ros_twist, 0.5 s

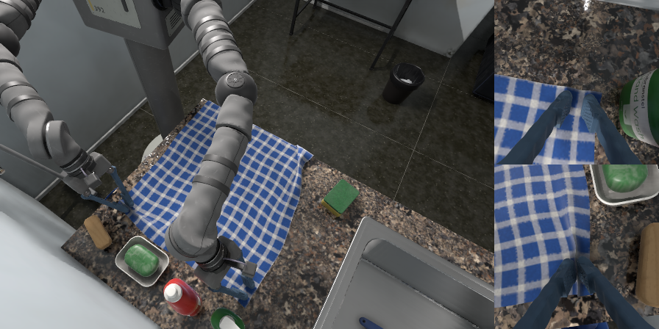R 589 275 20, 10 49 -86, 98 -21 0, 3. L 668 657 19, 12 51 -85, 97 -23 0, 14. Camera 744 660 774, -46 -14 -87, -36 93 4

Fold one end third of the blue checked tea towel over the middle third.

right_twist: {linear: {x: 0.000, y: 0.000, z: 0.000}, angular: {x: 0.00, y: 0.00, z: 0.00}}
right_gripper: {position: 0.006}
left_twist: {linear: {x: -0.001, y: 0.001, z: -0.006}, angular: {x: 0.00, y: 0.00, z: 0.00}}
left_gripper: {position: 0.003}
